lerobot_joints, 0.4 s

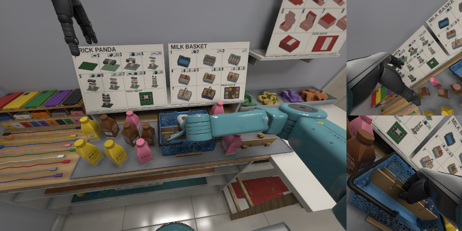R joints 82 36 -88 127 30 -94 92, 482 -109 92, 10 0 -99, 99 -8 10, 0, tips 15 40 123, 21 52 125, 4 53 124. L joints 114 24 -52 86 65 -115 50, 542 148 442, 0 0 -100, -100 0 0, 96, tips 15 12 123, 21 -106 124, 4 -106 125. Torso joints 255. Camera 170 -14 513, 71 -13 -69, -18 -98 0
{"right_j1.pos": 81.8, "right_j2.pos": 35.9, "right_j3.pos": -87.5, "right_j4.pos": 126.5, "right_j5.pos": 30.4, "right_j6.pos": -94.4, "right_j7.pos": 92.3, "right_grip.pos": 0, "right_thumb_x.pos": 15.1, "right_thumb_y.pos": 40.4, "right_thumb_z.pos": 123.3, "right_index_x.pos": 20.7, "right_index_y.pos": 51.7, "right_index_z.pos": 125.2, "right_middle_x.pos": 4.1, "right_middle_y.pos": 52.9, "right_middle_z.pos": 124.4, "left_j1.pos": 113.7, "left_j2.pos": 23.9, "left_j3.pos": -51.5, "left_j4.pos": 86.4, "left_j5.pos": 64.7, "left_j6.pos": -115.2, "left_j7.pos": 49.6, "left_grip.pos": 100, "left_thumb_x.pos": 15.2, "left_thumb_y.pos": 12.0, "left_thumb_z.pos": 123.1, "left_index_x.pos": 21.2, "left_index_y.pos": -105.7, "left_index_z.pos": 124.2, "left_middle_x.pos": 4.1, "left_middle_y.pos": -106.2, "left_middle_z.pos": 125.3, "t1.pos": 255.0}

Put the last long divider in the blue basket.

{"right_j1.pos": 81.5, "right_j2.pos": 36.1, "right_j3.pos": -87.7, "right_j4.pos": 126.4, "right_j5.pos": 30.0, "right_j6.pos": -94.0, "right_j7.pos": 92.3, "right_grip.pos": 0, "right_thumb_x.pos": 18.3, "right_thumb_y.pos": 66.2, "right_thumb_z.pos": 110.8, "right_index_x.pos": 19.4, "right_index_y.pos": 33.5, "right_index_z.pos": 116.2, "right_middle_x.pos": 4.9, "right_middle_y.pos": 45.0, "right_middle_z.pos": 120.1, "left_j1.pos": 113.7, "left_j2.pos": 23.8, "left_j3.pos": -51.5, "left_j4.pos": 86.4, "left_j5.pos": 64.7, "left_j6.pos": -115.2, "left_j7.pos": 49.6, "left_grip.pos": 100, "left_thumb_x.pos": 15.2, "left_thumb_y.pos": 12.0, "left_thumb_z.pos": 123.1, "left_index_x.pos": 21.2, "left_index_y.pos": -105.7, "left_index_z.pos": 124.2, "left_middle_x.pos": 4.1, "left_middle_y.pos": -106.2, "left_middle_z.pos": 125.3, "t1.pos": 255.1}
